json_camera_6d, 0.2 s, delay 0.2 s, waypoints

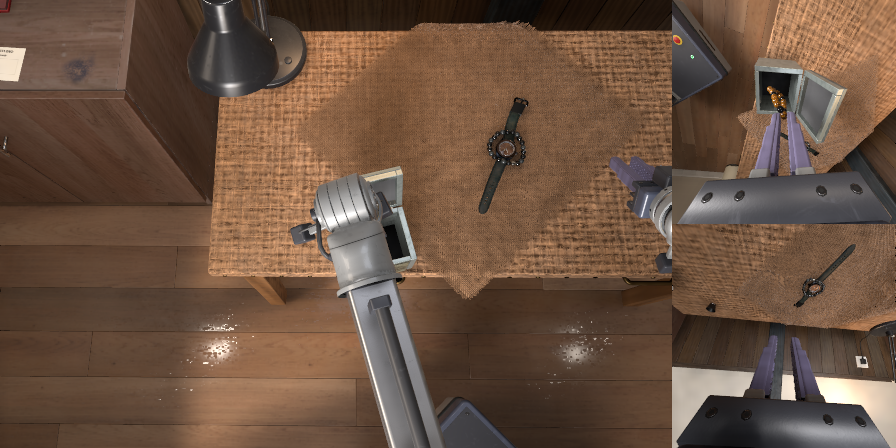R 442 -91 863, 0 -48 87, -100 1 1, 19. L 58 -1 906, 19 10 98, -42 -89 17, 9. Camera 1090, -1 -26 -97
{"right": {"position": [0.442, -0.091, 0.863], "rotation": [0.013, 0.875, 0.485, -1.000, 0.011, 0.007], "gripper": 0.019}, "left": {"position": [0.058, -0.001, 0.906], "rotation": [-0.887, 0.442, 0.132, -0.419, -0.892, 0.172], "gripper": 0.009}}

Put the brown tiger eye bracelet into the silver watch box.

{"right": {"position": [0.442, -0.090, 0.863], "rotation": [0.013, 0.875, 0.485, -1.000, 0.011, 0.007], "gripper": 0.019}, "left": {"position": [0.074, -0.003, 0.908], "rotation": [-0.948, 0.276, 0.157, -0.241, -0.948, 0.207], "gripper": 0.009}}
